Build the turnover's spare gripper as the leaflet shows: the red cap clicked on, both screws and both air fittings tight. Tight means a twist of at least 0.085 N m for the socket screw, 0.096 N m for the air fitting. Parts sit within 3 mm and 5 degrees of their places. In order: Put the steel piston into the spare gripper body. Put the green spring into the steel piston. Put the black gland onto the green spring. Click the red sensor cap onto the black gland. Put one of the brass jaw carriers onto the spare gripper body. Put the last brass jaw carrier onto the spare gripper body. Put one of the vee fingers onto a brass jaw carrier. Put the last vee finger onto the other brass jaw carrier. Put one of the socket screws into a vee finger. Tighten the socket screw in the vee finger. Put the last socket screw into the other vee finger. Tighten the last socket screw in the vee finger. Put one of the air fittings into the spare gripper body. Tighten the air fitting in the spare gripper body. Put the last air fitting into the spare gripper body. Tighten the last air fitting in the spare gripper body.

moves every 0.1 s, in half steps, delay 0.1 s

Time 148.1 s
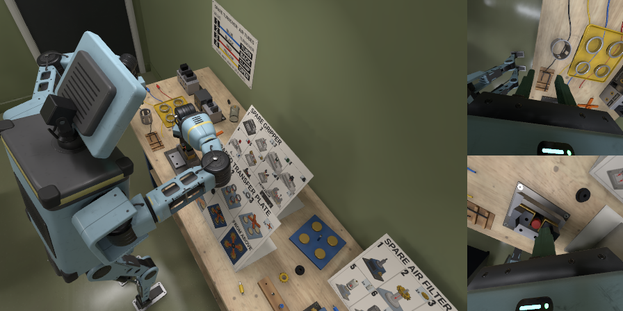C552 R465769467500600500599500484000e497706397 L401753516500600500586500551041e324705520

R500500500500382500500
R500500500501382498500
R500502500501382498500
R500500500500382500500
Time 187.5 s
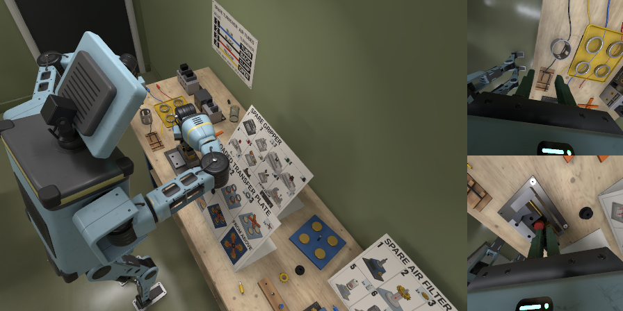C552 R465771468500600499600500509008e496710399 L401753516500600500586500551041e324706520

R498502503500492500500
hold
R498502503
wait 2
R498502503502498501510
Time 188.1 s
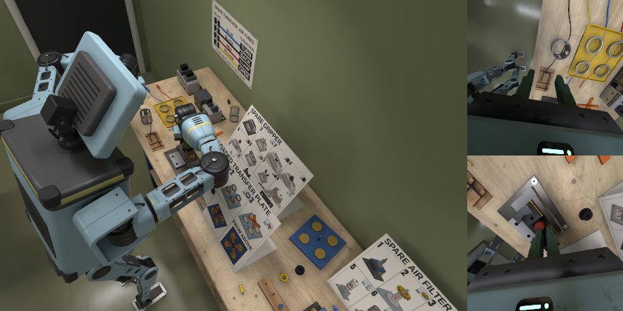C552 R465771469500600499599500512008e495710399 L401753516500600500586500551041e324706520

R498502503502498501505
hold
hold
hold
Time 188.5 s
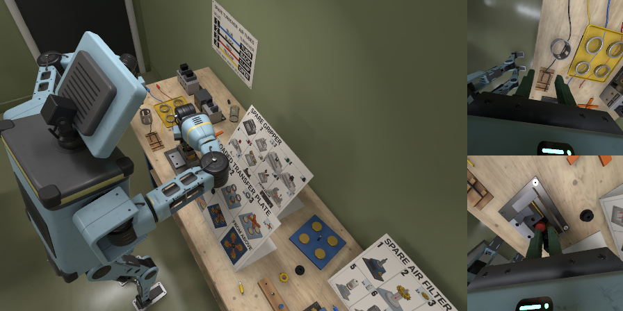C552 R465771469500600500599500513013e495710399 L401753516500600500586500551041e324706520

hold
hold
R500476500
R500448500
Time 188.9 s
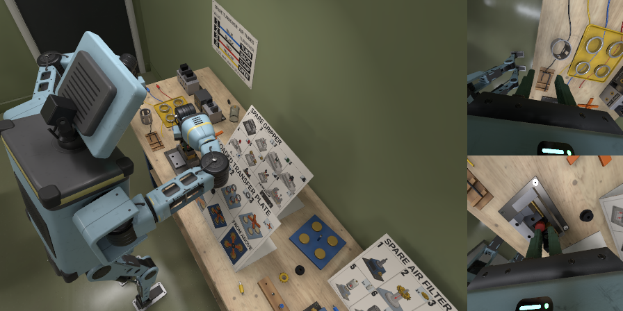C552 R465771469500600500599500513013e495710399 L401753516500600500586500551041e324706520

R501422496e502452494
R502414484500498500500
R512424449500496500500
R520448412500494500500
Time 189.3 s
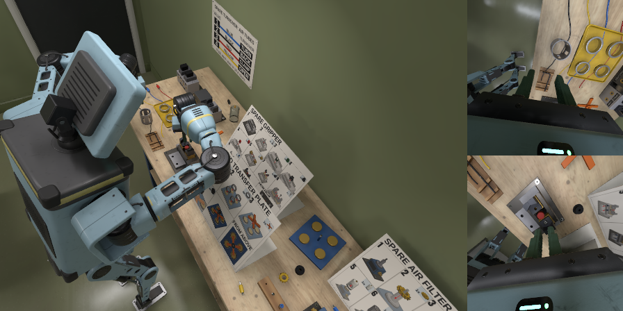C552 R466752464500600500599500515013e498699394 L401753517500600500586500551041e324705520

R526474391500494500500
R528492382498494499500
R529500381497492500500
R530502379499492502500
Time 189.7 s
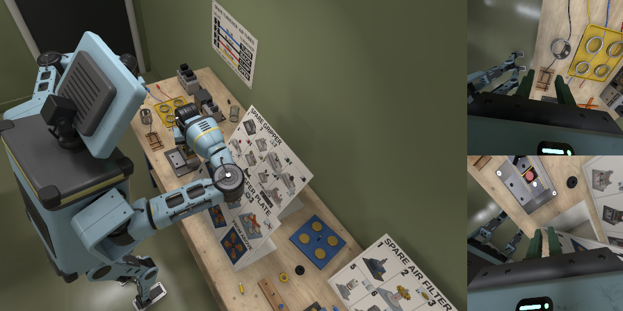C552 R472748439501600500598499520013e509698373 L401753516500600500586500551041e324706520

R528502378499492502500
R527502377497492500500e517502377
R528502378497492500500e506502371
R529502381500492500500e495508365
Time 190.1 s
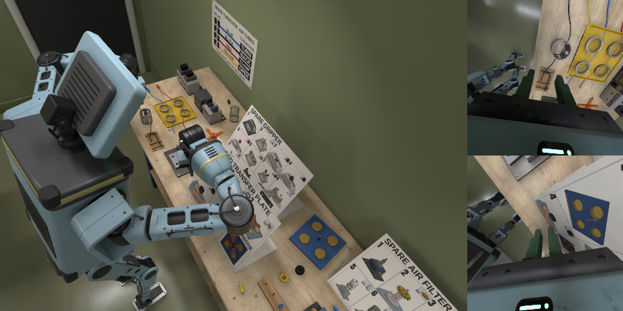C552 R478748413500600501597500526013e513699345 L401752516500600500586500551041e324705520

R528502378499492502500e483512361
R528502378497492500500
R538500382498492499500
R549500387498492499500
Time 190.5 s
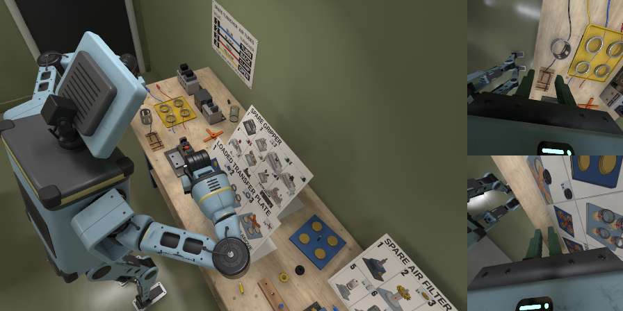C552 R485749387501600501595499531013e507703314 L401753516500600500586500551041e324706520

R564502398497492500500
R576502407499492502500
R586500412500492500500
R590500413498492499500
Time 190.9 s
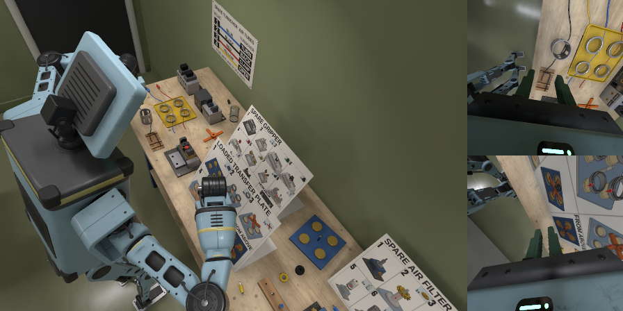C552 R498749368500600501593500536013e496706295 L401753516500600500586500551041e324706520

R590500416498492499500
R590500416498492499500
R590500416498494499500e471510472
R590500416498494499500
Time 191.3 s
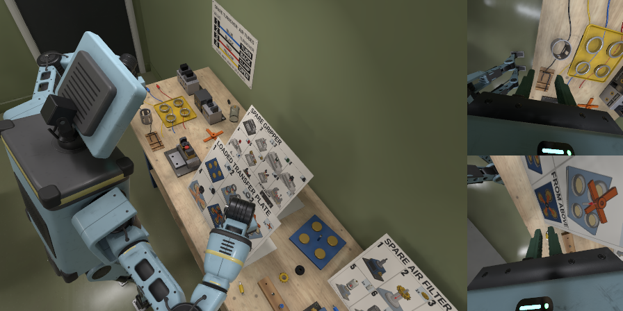C552 R520749347499600500591500542013e483708282 L401753516500600500586500551041e324706520

R592500417498492499500
R590502416498492499500
R589504417500492497500
R588512419500492497500
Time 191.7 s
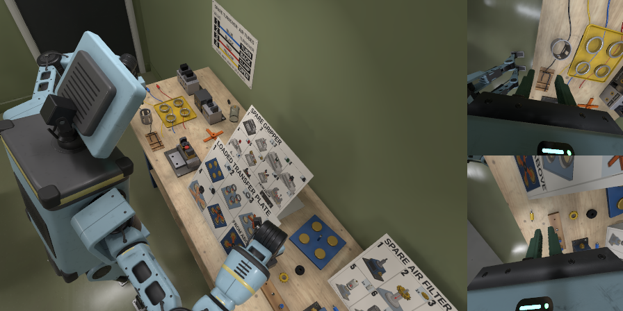C552 R539749329500600501588500548013e481708281 L401753516500600500586500551041e324705520

R570546438498494499500
R551582456498496499500
R527592478
R509584495e504510501
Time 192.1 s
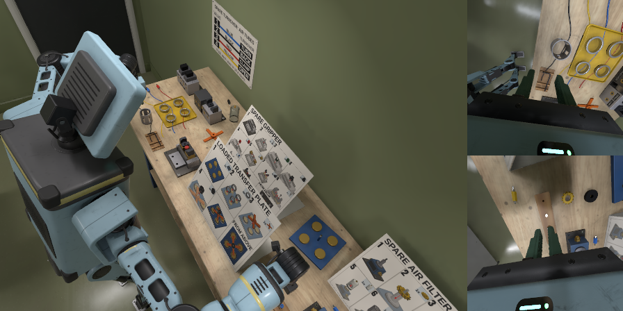C552 R550763318499600500586500551013e483708282 L401753516500600500586500551041e324706520

R500566503
R502546504
R500524503
hold
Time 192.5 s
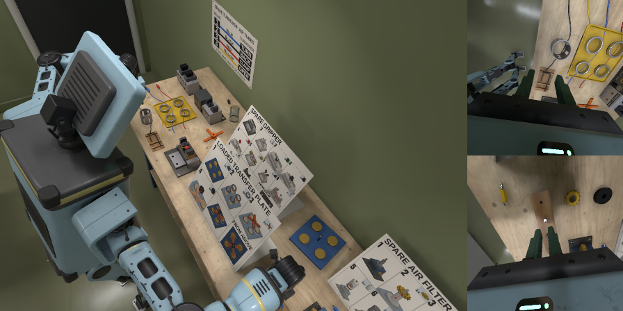C552 R550774318500600500586500551013e484709282 L401753516500600500586500551041e324705520

hold
hold
R501516498500500500509
R504534498
R503544500
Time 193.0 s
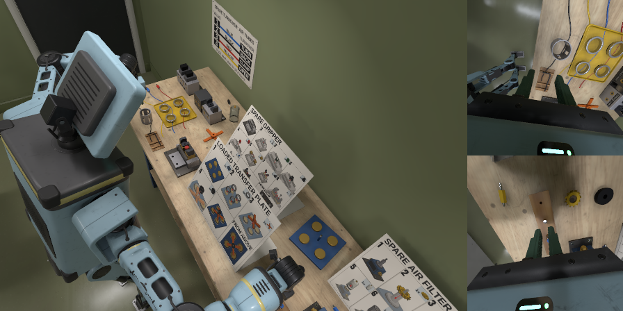C552 R550775318500600500586500551020e484709282 L401753516500600500586500551041e324705520

R501546498
R500536500
R500522500
R500510500
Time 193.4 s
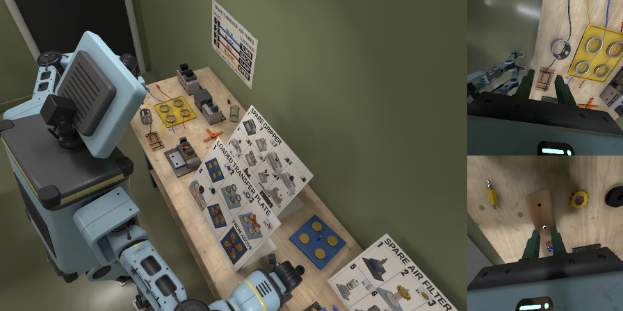C552 R551785318500600500586500551022e485709284 L401753516500600500586500551041e324706520

hold
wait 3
R502500501
hold
hold
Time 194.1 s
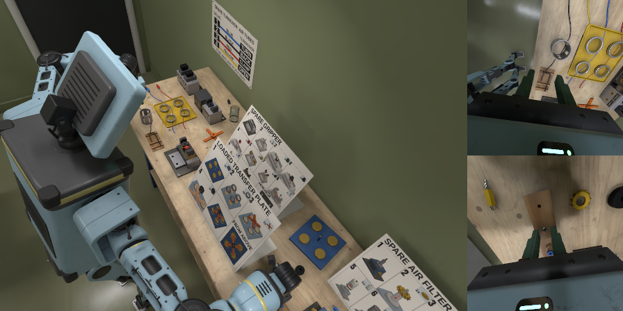C552 R551785318500600500586500551022e486709284 L401753516500600500586500551041e324705520

hold
R498500499500502500478
hold
R501500498
hold
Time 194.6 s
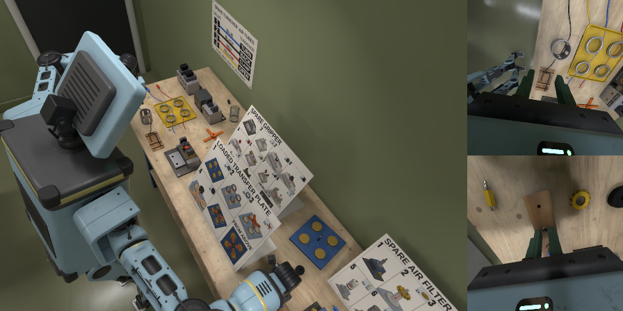C552 R551785318500600500587500550009e485709284 L401753516500600500586500551041e324705520

hold
hold
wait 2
R500476500
R500448500
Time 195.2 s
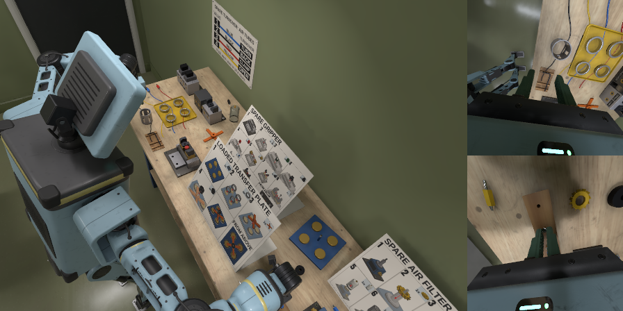C552 R551783318500600500587500550008e485709284 L401753516500600500586500551041e324706520

R500424500
R498408503
R490394510
R477394520e496504495
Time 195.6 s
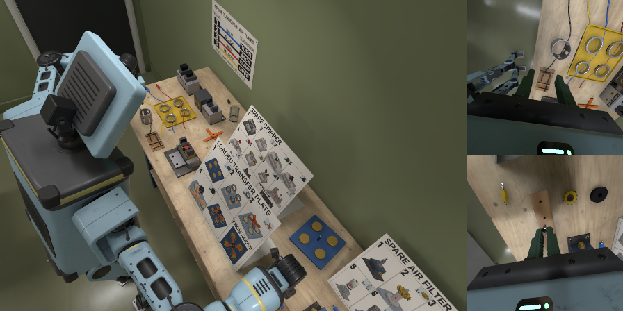C552 R551767318501600500587499550008e483708282 L401753516500600500586500551041e324705520

R452426546
R428462571
R414488585
R410498590
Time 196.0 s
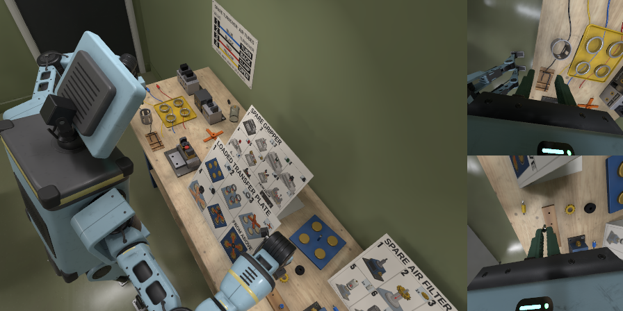C552 R536753332501600500587499550008e481708280 L401753516500600500586500551041e324705520

R409502589500498503500
R409502589
R410502587
R412502588
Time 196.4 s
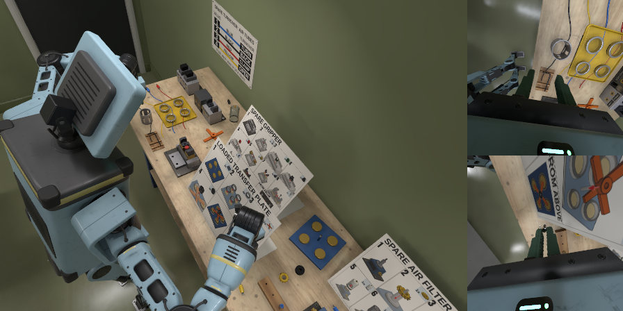C552 R517753351501600499586500551008e484707283 L401753516500600500586500551041e324705520

R412502588
R409502589
R409502589
R410502590e565486583
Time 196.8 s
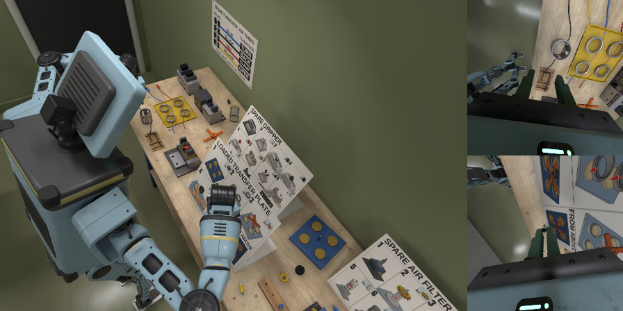C552 R498753370501600499586500551008e495706294 L401753516500600500586500551041e324705520

R420502595e569484601
R429500602e568482625
R441502609
R456500615
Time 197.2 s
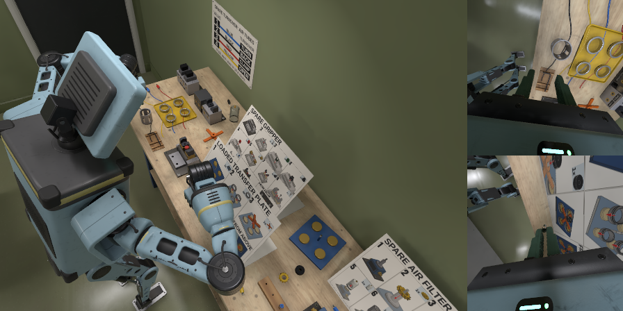C552 R483753392501600499586500551008e509703321 L401752516500600500586500551041e324705520

R464502619
R468500620e515490638
R470500621e503488634
R470500621e491492627
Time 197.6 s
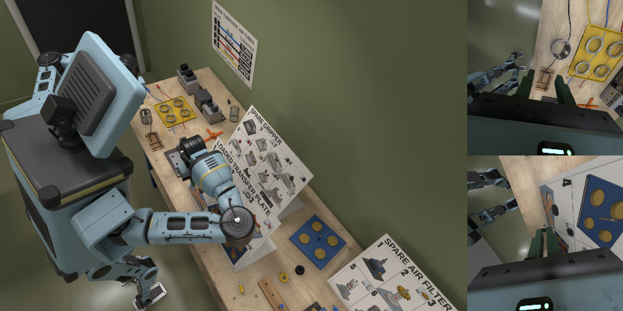C552 R476753418500600499586500551008e513701352 L401753516500600500586500551041e324705520

R470502621e480496624
R471498619
R471502619
R473500620
